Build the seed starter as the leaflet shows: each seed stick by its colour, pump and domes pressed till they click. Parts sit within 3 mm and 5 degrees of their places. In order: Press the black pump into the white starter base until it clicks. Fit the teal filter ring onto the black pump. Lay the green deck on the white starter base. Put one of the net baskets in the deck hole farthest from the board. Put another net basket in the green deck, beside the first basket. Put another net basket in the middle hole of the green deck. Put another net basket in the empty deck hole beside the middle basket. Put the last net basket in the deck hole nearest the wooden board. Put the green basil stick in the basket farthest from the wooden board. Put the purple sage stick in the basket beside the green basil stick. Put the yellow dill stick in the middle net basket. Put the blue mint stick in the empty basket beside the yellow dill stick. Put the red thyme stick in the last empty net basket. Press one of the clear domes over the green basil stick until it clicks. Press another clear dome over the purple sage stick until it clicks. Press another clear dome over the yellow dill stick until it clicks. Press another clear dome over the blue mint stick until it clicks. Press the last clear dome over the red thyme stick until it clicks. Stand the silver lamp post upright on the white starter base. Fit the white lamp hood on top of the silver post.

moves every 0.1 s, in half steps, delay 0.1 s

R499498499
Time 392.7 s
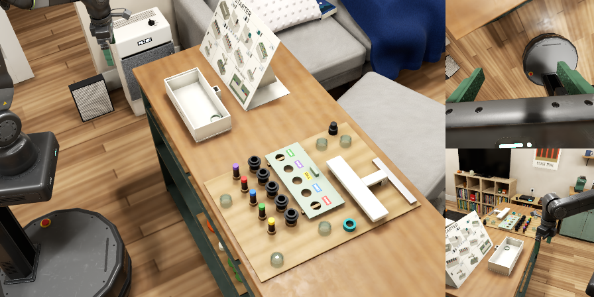C549 R385789621500600500507500400110e321686570

B501498501
B504494503
B509489505
B514483508
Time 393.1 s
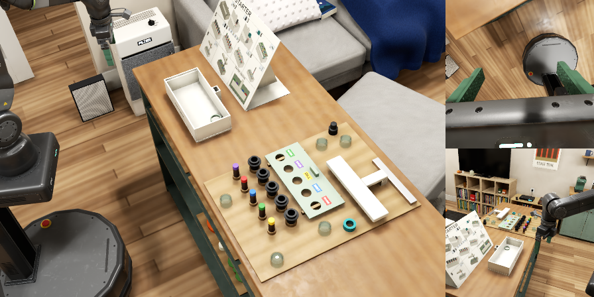C549 R385789620500600500508500400110e322686569

B519476510
B523471513
R501500496 B526467515
B529463517
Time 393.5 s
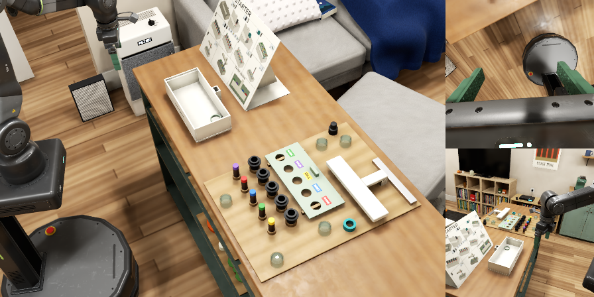C549 R392788613500600500511500401110e329686561

B533458519
B536455521
B539452522
B541449523
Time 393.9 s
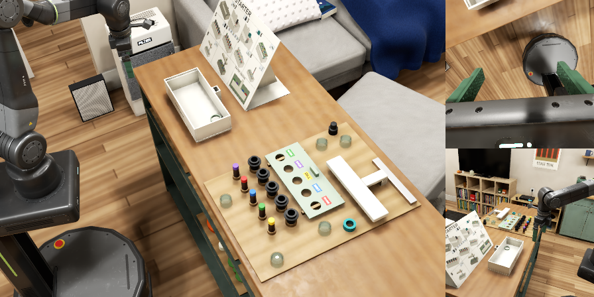C549 R404789602500600500517500401110e344686547

B542447524
B543446525
B544445525
B545445525
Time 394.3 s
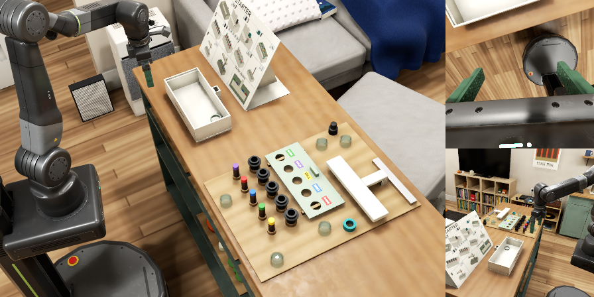C549 R421789589500600500525500403110e364686530

B544446525
B543447525
B542448524
B540450523
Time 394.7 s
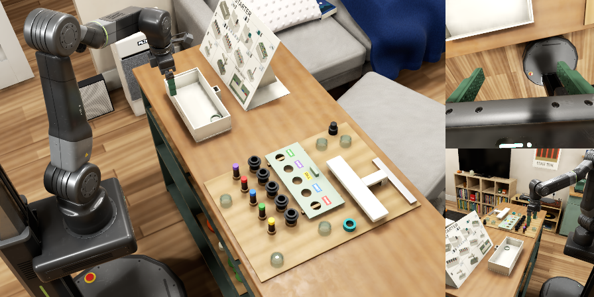C549 R439789577500600500532500405110e387686514

B537453521
B534457520
B531461518
B528465516
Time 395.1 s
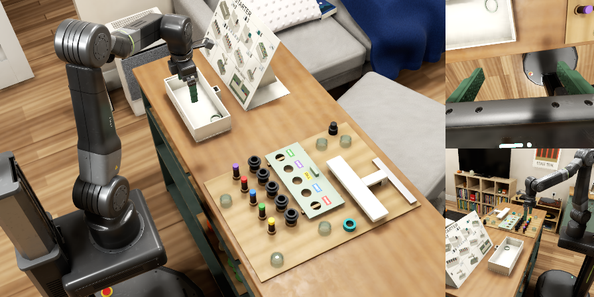C549 R454789568500600500538500408110e407686501

B524470514
B520475512
B516480509
B512485506
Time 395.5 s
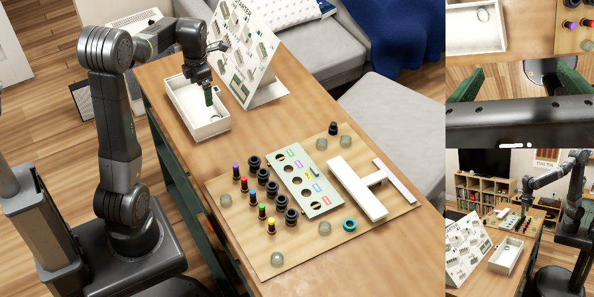C549 R464789563500600500542500409110e421686494

B507491504
hold
hold
hold
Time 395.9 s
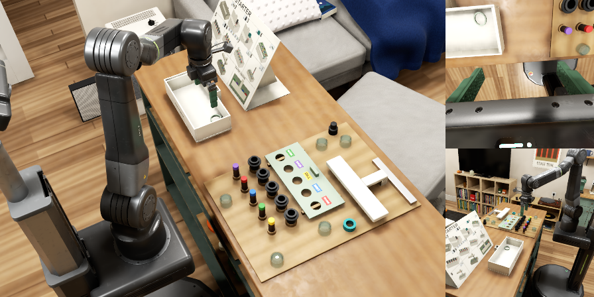C549 R467789562500600500543500410110e426686491

hold
hold
R520506499500500500460
R544516502501500499460
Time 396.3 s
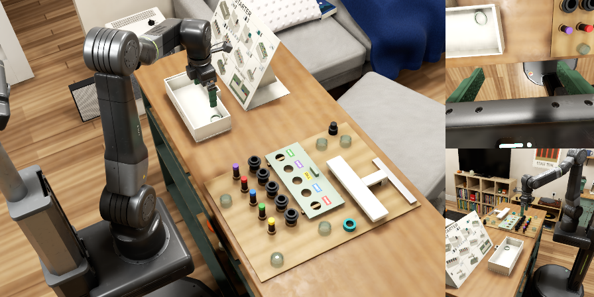C549 R467789562500600500543500410110e425686491

R571528504503500497460
R590536505
R599538506501500496460
R601538507501502496460
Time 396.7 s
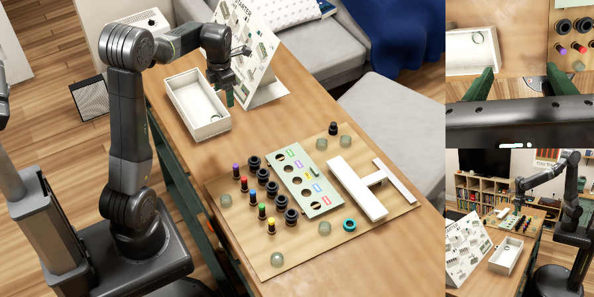C549 R484796563501600501543500410070e432689498

R601538507502502494474
R601538507502500494500
R599536506
R598536507501500496500
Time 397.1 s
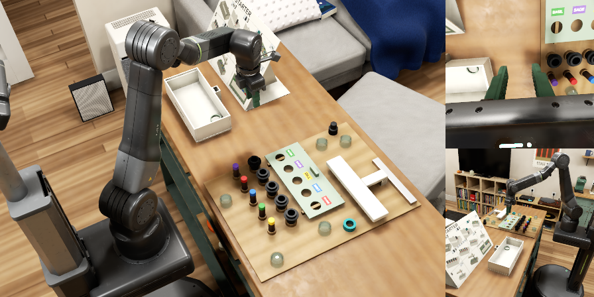C549 R503803565504600502542500409036e445696508

R598538507502500494500
R598538507502500494500
R599538506502502494500
R599538506
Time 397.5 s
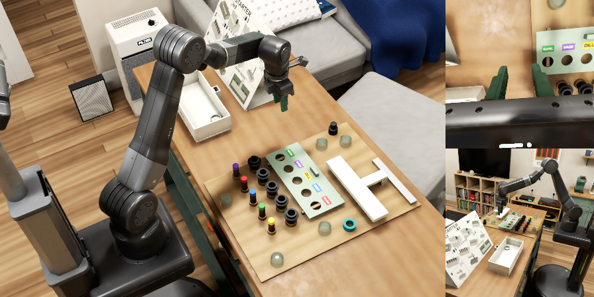C549 R528813567507600503542500409036e459706515

R598536507504500496500
R598536507
R598536507502500494500
R598538507
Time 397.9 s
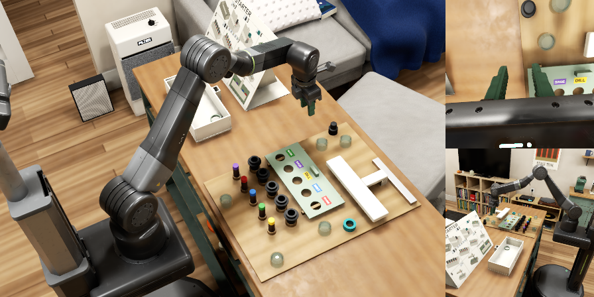C549 R548821569509600504541500409036e474720520

R595540507502500494500
R588540506
R562536502
R534532501
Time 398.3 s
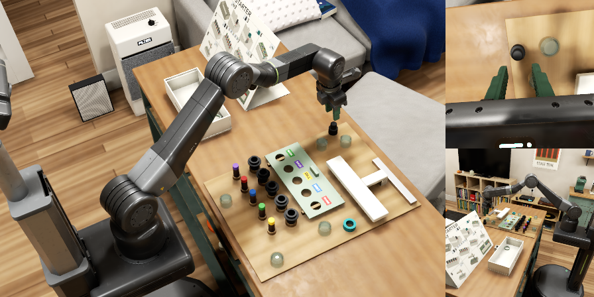C549 R571831571511599505541500409036e487738524

R513516501503500497500
hold
hold
hold
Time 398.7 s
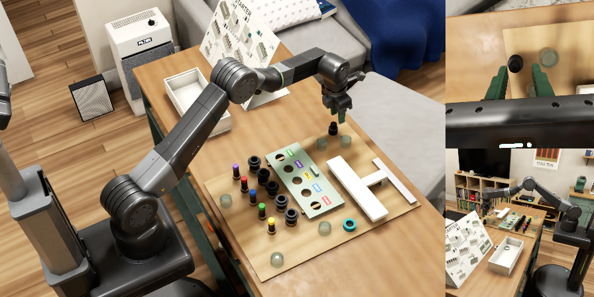C549 R574834571513599506541501409036e490743525

R499500499
hold
R497498497
hold
hold
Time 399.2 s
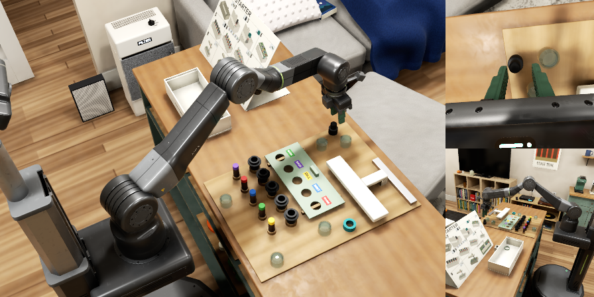C549 R574834571513599506541501409036e490743525

hold
R489514503
R484530509497502500500
R488546508
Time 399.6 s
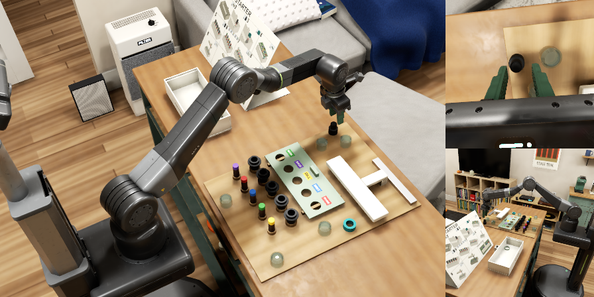C549 R572837572513599506541500409036e490743525

R496552502500500500500
R497540497
R499522499
R499506499
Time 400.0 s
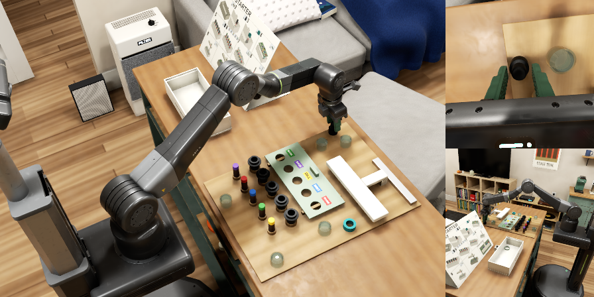C549 R571846572512599505541500409036e491748527

hold
R499498499501500499464
hold
R499498499500500500500
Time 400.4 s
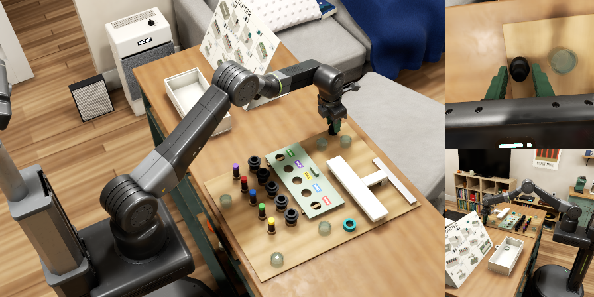C549 R571847572513599506541500409032e491749528

hold
R500494497
R500478497
R493460499
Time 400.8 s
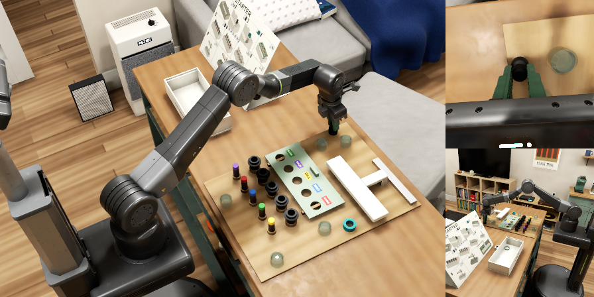C549 R571846572513599505541500409021e491749528

R466446505
R437442514
R413454519
R402474523
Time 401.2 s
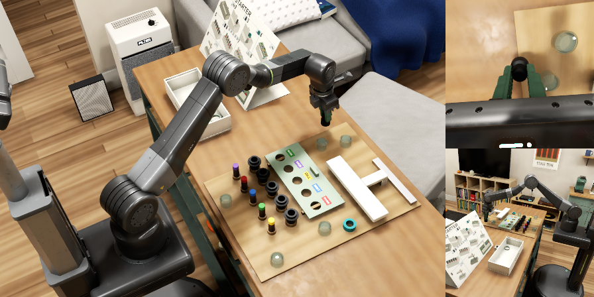C549 R562835575513599506541500409021e485738527

R397484523
R397484523
R398484522
R398484522
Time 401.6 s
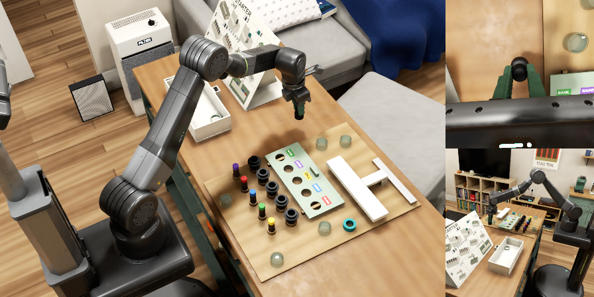C549 R540832580513599505541500409021e472725528

R397484523
R397484523
R398486522
R398486522
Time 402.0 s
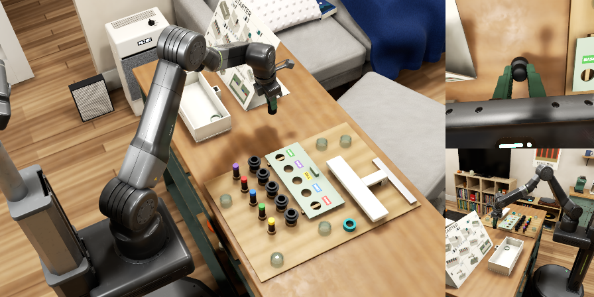C549 R517829586513599505541499409021e459717529

R398484522
R397484523
R397486523
R398486522
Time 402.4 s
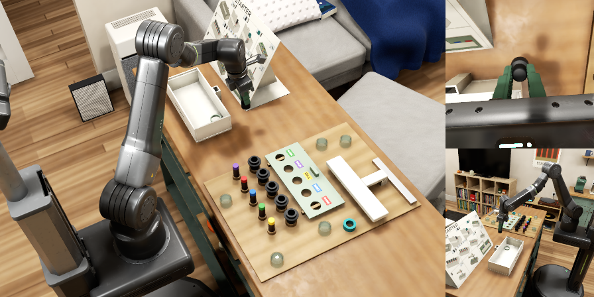C549 R494826591513599505541499409021e446711530

R398490522
R401498521
R415526518
R436554512
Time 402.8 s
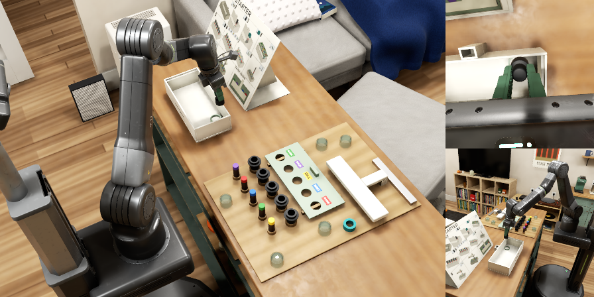C549 R472826597513599505541499409021e434708530

R465558506
R489544501
R499522499
hold
